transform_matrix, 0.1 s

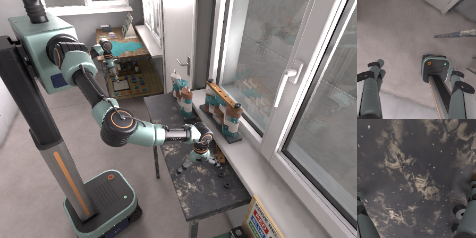R 344 -636 -1, 0 0 -100, 89 -45 0, 126, tips 0 -102 126, 12 103 129, -12 101 129. L 424 325 69, 0 0 -100, 0 -100 0, 126, tips 0 75 145, 12 -74 147, -12 -74 147. Base. Camera -112 -1030 782, 51 59 -62, 76 -65 0
right matrix: 0.447 0.895 0.003 0.344 0.895 -0.447 -0.002 -0.636 -0.001 0.003 -1.000 -0.001; gripper: 0.126; thumb: 0.000 -0.102 0.126; index: 0.012 0.103 0.129; middle: -0.012 0.101 0.129
left matrix: 1.000 0.000 0.000 0.424 0.000 -1.000 0.000 0.325 0.000 0.000 -1.000 0.069; gripper: 0.126; thumb: 0.000 0.075 0.145; index: 0.012 -0.074 0.147; middle: -0.012 -0.074 0.147
base: 0.000 0.000 0.000

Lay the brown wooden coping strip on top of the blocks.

right matrix: 0.461 0.887 0.002 0.344 0.887 -0.461 -0.001 -0.630 0.000 0.002 -1.000 -0.001; index: 0.012 0.102 0.128; middle: -0.012 0.103 0.128
left matrix: 1.000 0.000 0.000 0.424 0.000 -1.000 -0.001 0.325 0.000 0.001 -1.000 0.069
